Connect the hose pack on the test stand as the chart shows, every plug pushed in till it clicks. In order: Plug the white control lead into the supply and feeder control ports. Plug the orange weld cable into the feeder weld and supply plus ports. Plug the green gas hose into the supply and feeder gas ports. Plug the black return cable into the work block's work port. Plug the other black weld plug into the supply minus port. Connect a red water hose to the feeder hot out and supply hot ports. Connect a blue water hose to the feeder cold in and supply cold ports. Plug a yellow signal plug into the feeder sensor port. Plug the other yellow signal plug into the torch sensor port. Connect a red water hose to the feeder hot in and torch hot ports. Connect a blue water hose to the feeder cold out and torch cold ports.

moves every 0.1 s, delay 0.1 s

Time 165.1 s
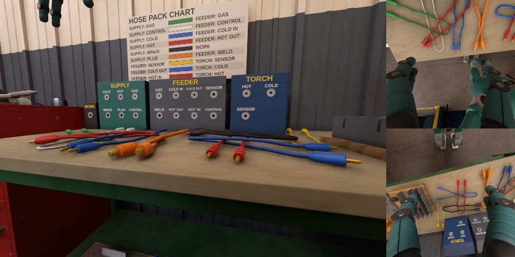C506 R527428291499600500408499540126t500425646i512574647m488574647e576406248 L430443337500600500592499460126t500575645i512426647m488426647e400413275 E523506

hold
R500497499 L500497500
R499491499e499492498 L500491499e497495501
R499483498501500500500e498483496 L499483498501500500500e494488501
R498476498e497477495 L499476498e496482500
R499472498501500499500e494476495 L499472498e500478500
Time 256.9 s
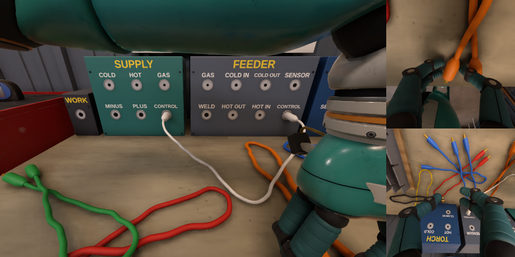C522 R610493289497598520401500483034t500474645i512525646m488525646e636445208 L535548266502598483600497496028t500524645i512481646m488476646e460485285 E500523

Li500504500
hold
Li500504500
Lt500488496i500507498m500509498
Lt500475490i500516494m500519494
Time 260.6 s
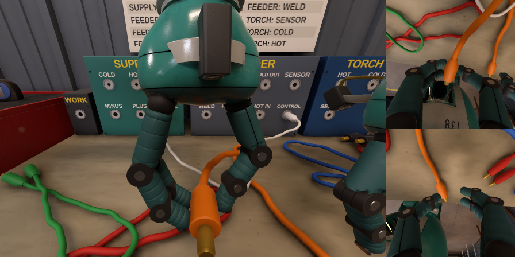C522 R545534269503598483599500513037t500472645i512526646m488527646e609444266 L502528272503598479599501515019t500519644i512486646m488481645e426474288 E500523

hold
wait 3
Lt500471485i500526486m500523491
hold
hold
hold
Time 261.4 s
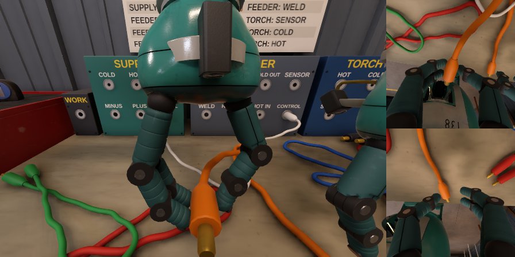C522 R545535269502598482599500512037t500472645i512526646m488527646e609444267 L502528272503598479599501515019t500519644i512486646m488481645e426474288 E500523

hold
hold
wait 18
Li500527485m500522491
hold
R497504498500497501500
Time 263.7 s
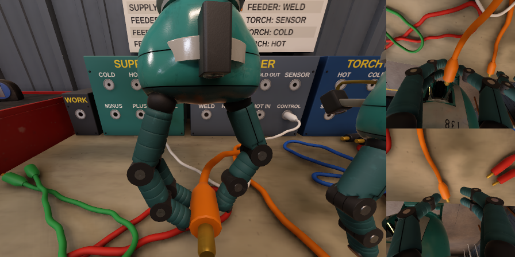C522 R545535269502598482599500512037t500472645i512526646m488527646e609444267 L502528272503598479599500515019t500519644i512486646m488481645e426474288 E500523

R492510494500490502500
R490517490500486502500
R490522490500485502500
R493523492500489502500
R498521494500495501500
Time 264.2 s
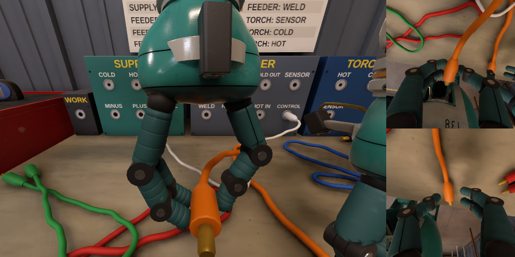C522 R541542265503598483596503529037t500472645i512526646m488527646e605449271 L502528272503598479599501515019t500519644i512486645m488481645e426474288 E500523

R501516496
hold
hold
Rt500505500i500497501m500496500
hold
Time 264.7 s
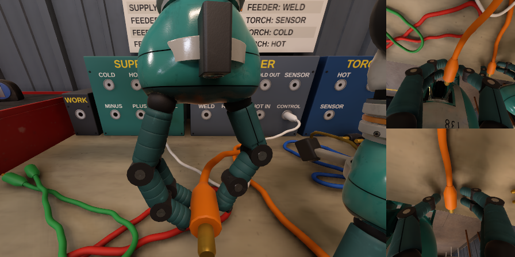C522 R541548264503599483594503533037t500472645i512526646m488527646e603453274 L502528272503598479599500515019t500519644i512486645m488481645e426474288 E500523

Rt500505500m500496500
R499502500t500505500i500496500m500496500
Rt500505500i500496500m500496500
Rt500505500m500496500
Rt500505500m500496500
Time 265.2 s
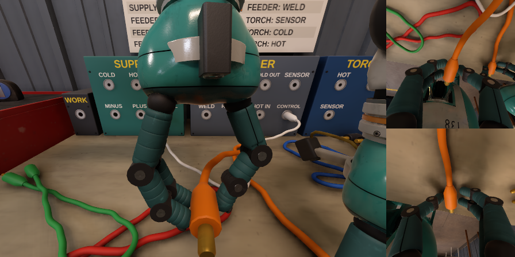C522 R541548264503599483594503533026t500480645i512525646m488521646e603453274 L502528272503598479599501515019t500519644i512486645m488481645e426474288 E500523

Rt500499500m500501500
Rt500499500
Rt500502499i500500501m500499499
Rt500515495i500491498m500489497
Rt500527487i500481494m500479493
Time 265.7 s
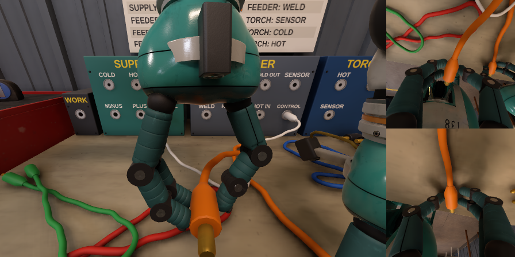C522 R541548264503599483594503533025t500480646i512524646m488521646e603453274 L502528272503598479599501515019t500520644i512486645m488481645e426474288 E500523

Rt500533481i500473490m500473489
Rt500530482i500477491m500471487
hold
Rt500529483
hold
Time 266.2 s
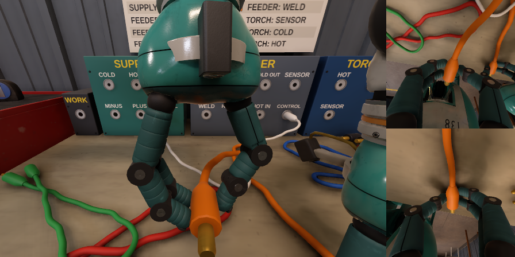C522 R541548264503599483594503534017t500486644i512521645m488520646e603453274 L502528272503598479599501515019t500520644i512486645m488481645e426474288 E500523

hold
hold
hold
hold
hold
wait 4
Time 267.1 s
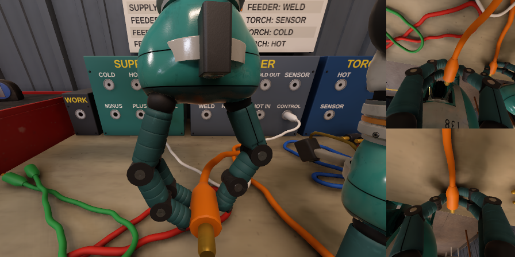C522 R541548264503599483594503534017t500486644i512521645m488520646e603453274 L502528272503598479599501515019t500520644i512486645m488481645e426474288 E500523

hold
hold
Li500528484m500521492
hold
hold
hold
Rt500528484m500470486
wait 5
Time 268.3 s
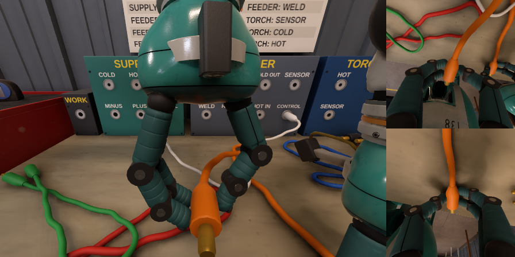C522 R541548264503599483594503534017t500486644i512521645m488520646e603453274 L502528272503598479599501515019t500520644i512486645m488481645e426474288 E500523

hold
hold
hold
hold
hold
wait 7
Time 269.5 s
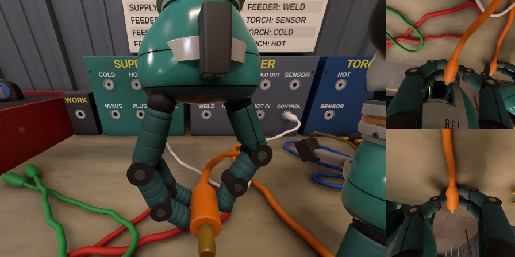C522 R541548264503599483594503534017t500486644i512521645m488520646e603453274 L502528272503598479599501515019t500520644i512486645m488481645e426474288 E500523

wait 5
Rt500528485m500469485
hold
hold
hold
hold
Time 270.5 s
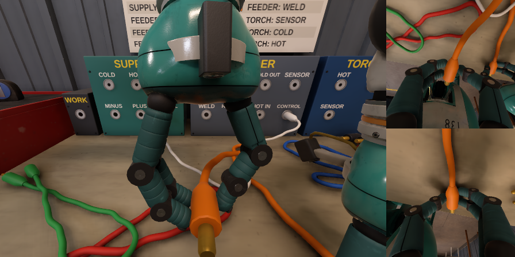C522 R541548264503599483594503534017t500486644i512521645m488520646e603453274 L502528272503598479599501515018t500520644i512486645m488481645e426474288 E500523

hold
hold
hold
hold
hold
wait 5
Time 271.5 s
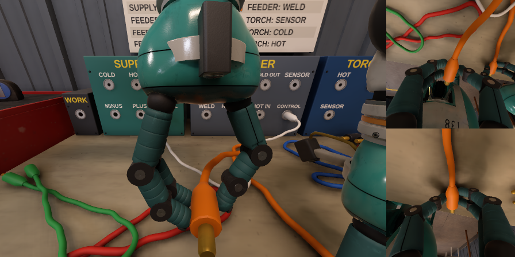C522 R541548264503599483594503534017t500486644i512521645m488520646e603453274 L502528272503598479599501515018t500520644i512486645m488481645e426474288 E500523

hold
Li500528483m500520493
hold
hold
hold
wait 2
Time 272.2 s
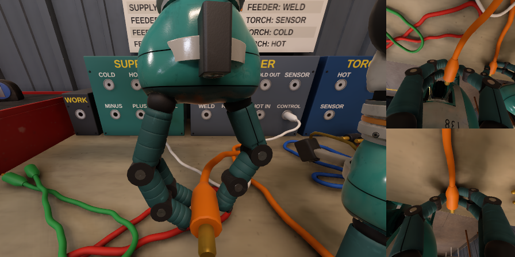C522 R541548264503599483594503534017t500486644i512521645m488520646e603453274 L502528272503598479599501515018t500520644i512487645m488482645e426474288 E500523

hold
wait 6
Rt500527485i500478492m500469484
hold
hold
hold
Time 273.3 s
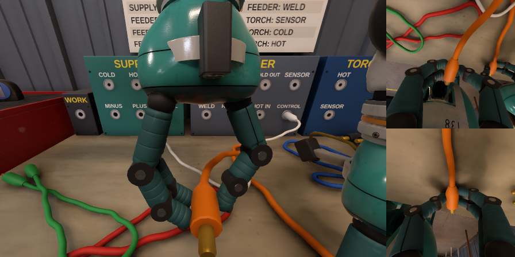C522 R541548264503599483594503534017t500486644i512521645m488520646e603453274 L502528272503598479599501515018t500520644i512487645m488482645e426474288 E500523

hold
hold
hold
hold
hold
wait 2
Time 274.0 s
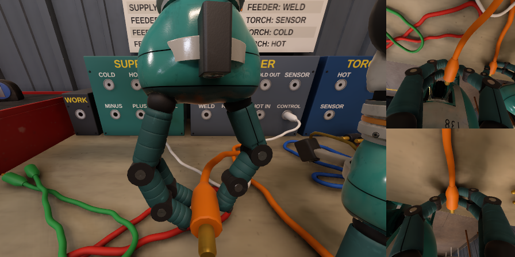C522 R541548264503599483594503534017t500486644i512521645m488520646e603453274 L502528272503598479599501515018t500520644i512487645m488482645e426474288 E500523

hold
hold
hold
hold
hold
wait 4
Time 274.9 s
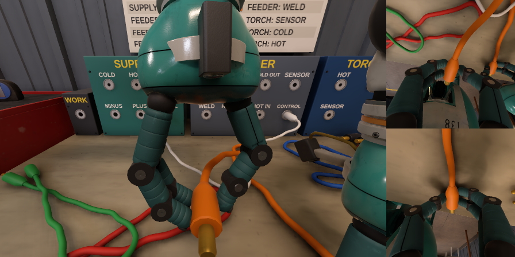C522 R541548264503599483594503534017t500486644i512521645m488520646e603453274 L502528272503598479599501515018t500520644i512487645m488482645e426474288 E500523

hold
hold
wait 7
Rt500527486i500479493m500468483
hold
hold
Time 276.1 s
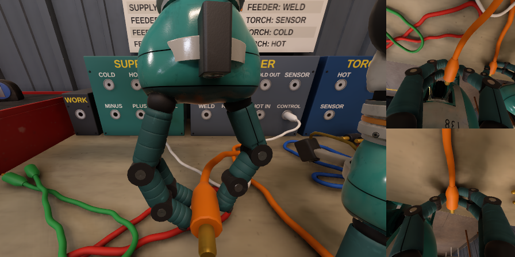C522 R541548264503599483594503534017t500485644i512521645m488520646e603453274 L502528272503598479599501515018t500520644i512487645m488482645e426474288 E500523

hold
hold
hold
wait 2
Li500527485m500519494
hold
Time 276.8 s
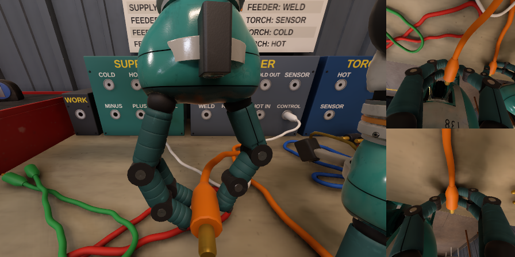C522 R541548264503599483594503534017t500485645i512520645m488519645e603453274 L502528272503598479599501515018t500520644i512487645m488482645e426474288 E500523

hold
hold
hold
hold
hold
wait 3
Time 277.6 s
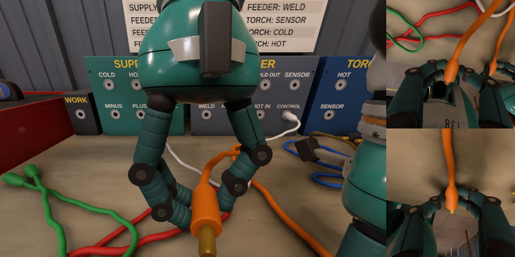C522 R541548264503599483594503534017t500485645i512520645m488519645e603453274 L502528272503598479599501515018t500520644i512487645m488482646e426474288 E500523

hold
hold
hold
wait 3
R499491502 L500498500
R499481503 L500496500500498500500
